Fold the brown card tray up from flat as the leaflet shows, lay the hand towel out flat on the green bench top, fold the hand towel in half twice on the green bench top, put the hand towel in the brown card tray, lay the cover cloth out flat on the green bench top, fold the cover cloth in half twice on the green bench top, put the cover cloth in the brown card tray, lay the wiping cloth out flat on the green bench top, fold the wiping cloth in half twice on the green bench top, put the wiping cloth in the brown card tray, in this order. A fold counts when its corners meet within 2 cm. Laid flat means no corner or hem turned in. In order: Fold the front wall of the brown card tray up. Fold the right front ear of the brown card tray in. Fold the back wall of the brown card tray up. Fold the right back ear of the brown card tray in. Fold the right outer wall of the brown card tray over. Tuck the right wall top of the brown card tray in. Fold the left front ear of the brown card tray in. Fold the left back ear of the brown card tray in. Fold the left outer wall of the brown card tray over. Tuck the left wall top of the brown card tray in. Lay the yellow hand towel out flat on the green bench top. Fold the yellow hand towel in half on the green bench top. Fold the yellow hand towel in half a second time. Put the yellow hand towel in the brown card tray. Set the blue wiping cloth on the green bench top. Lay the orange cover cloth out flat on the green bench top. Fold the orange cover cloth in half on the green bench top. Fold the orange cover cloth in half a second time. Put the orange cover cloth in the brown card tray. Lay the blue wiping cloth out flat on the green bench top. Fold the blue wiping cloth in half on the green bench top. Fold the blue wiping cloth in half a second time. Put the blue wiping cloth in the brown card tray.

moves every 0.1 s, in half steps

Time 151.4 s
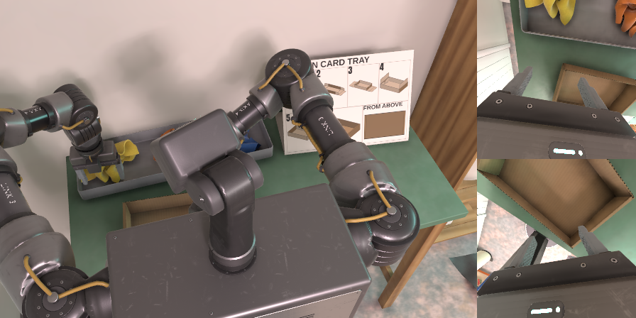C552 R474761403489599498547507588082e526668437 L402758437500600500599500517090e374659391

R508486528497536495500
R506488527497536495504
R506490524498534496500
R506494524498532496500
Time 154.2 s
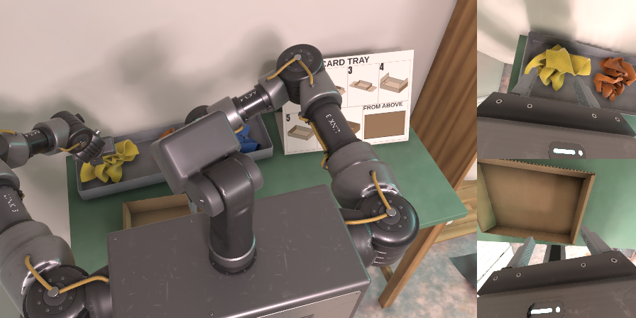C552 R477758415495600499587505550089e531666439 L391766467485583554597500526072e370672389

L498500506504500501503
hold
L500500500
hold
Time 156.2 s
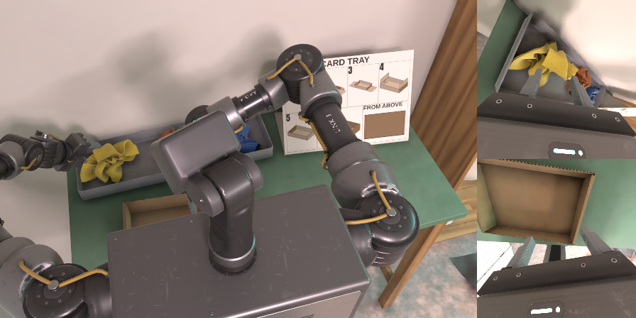C552 R477758415495600499587505550089e531666439 L384768469529575559569441542055e357684373

L490510505497492463496
L492510503498494466500
L493512505495494469495
L495516506495494475500
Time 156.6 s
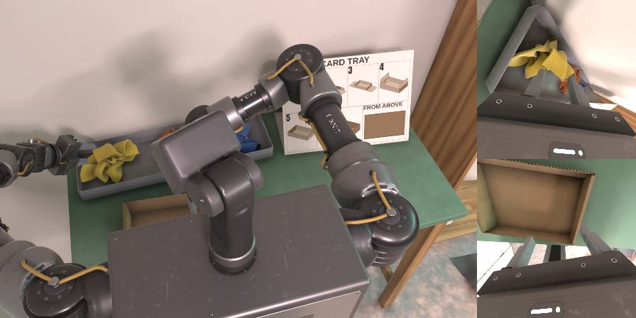C552 R477758415495600499587505550089e531666439 L382770470543569559551428547046e357691372

L496516507497496479495
L498516506499496483500
L496516507499498489495
L499518507498498493500
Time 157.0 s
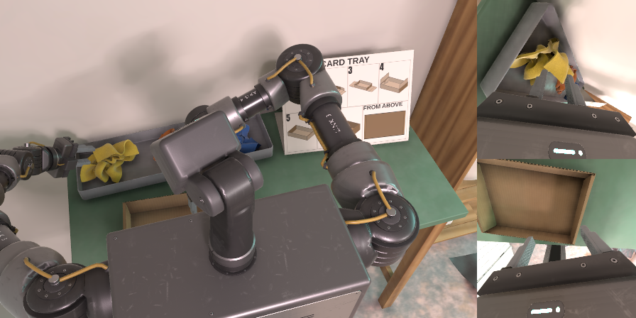C552 R477758415495600499587505550089e531666439 L382774471549565559542424549036e360696374

L502522504500498497497
L503528505
L506534505500500500500
L511532509
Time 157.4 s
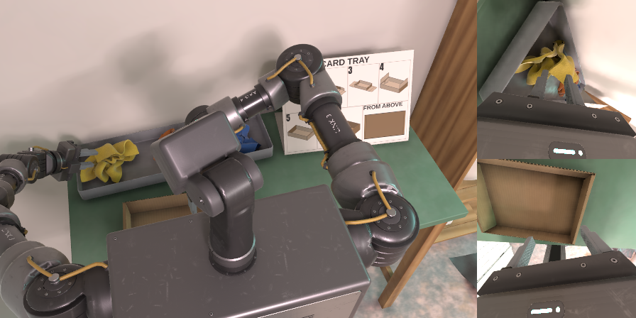C552 R477758415495600499587505550089e531666439 L382780472549564559541423549033e364701376

L509526511
L512520513
L512516513
L512514513
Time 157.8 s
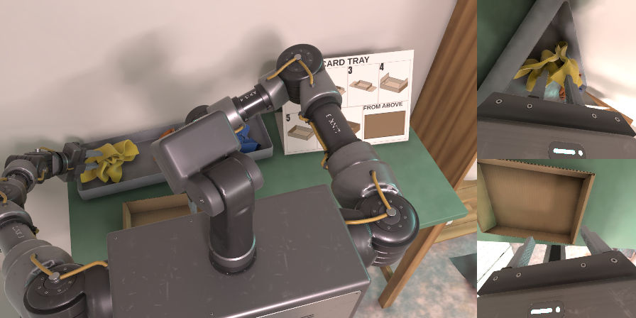C552 R477758415495600499587505550089e531666439 L385784475549564559541423549033e369705380

L511512515
L511510515
L512508513
hold
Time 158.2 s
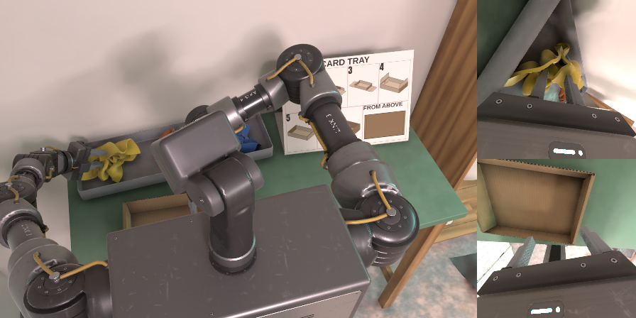C552 R477758415495600499587505550089e531666439 L387786478549564559541423549033e374707383

L503500503
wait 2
L500500500
hold
L502500501500500500490
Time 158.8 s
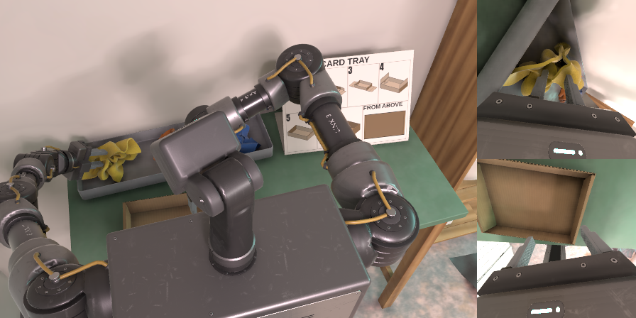C552 R477758415495600499587505550089e531666439 L387786478549564559541423549033e375707383

L500500500500500500490
L500500500500500500490
L500500500500500500490
L501498498500500500490
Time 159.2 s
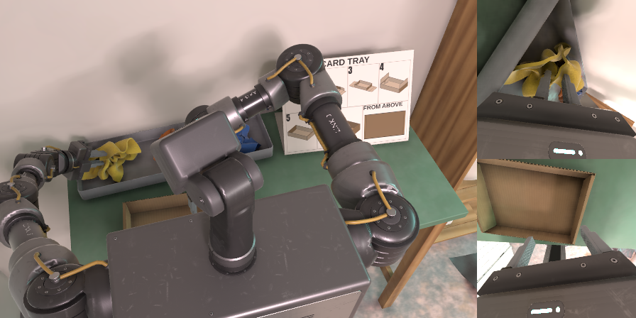C552 R477758415495600499587505550089e531666439 L387786478549564559541423549023e375707383

L501498498500500500490
L500498500500500500494
L500500500500500500494
L500500500500500500494
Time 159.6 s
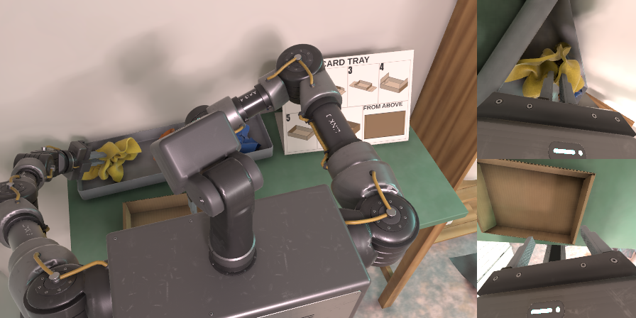C552 R477758415495600499587505550089e531666439 L387786478549564559541423549008e375707383

hold
hold
hold
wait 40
R500496503502498504500 L501484498501500498500
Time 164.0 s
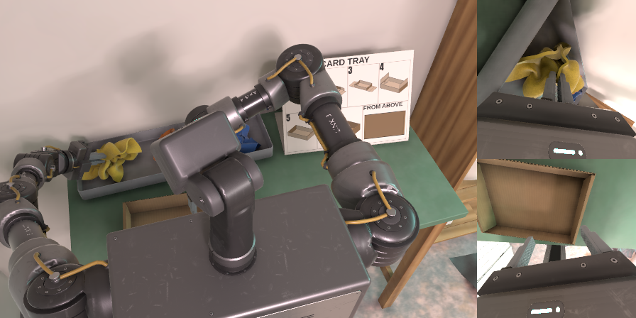C552 R477758415495600499587505550089e531666439 L387786478549564559541423550006e375707383

R499490507503496508500 L501468498503500497500
R501486508505494512500 L500454500504500498500
R501486508504492514500 L501452498503500497500
R501486511504490514500 L501446498504500495500
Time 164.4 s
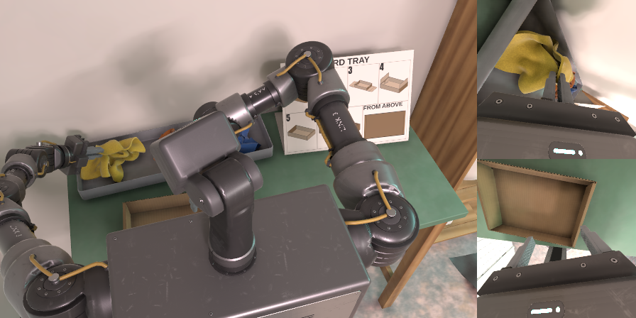C552 R477756416488599501584510553089e536665440 L387778478550562560540422548006e369702380

R501486511505490515500 L503442497504500495500
R501484511507490517500 L501434498505502497500e465458480
R501482511507490519500 L500424497507502495500
R501478514509488521500 L501416493507500495500
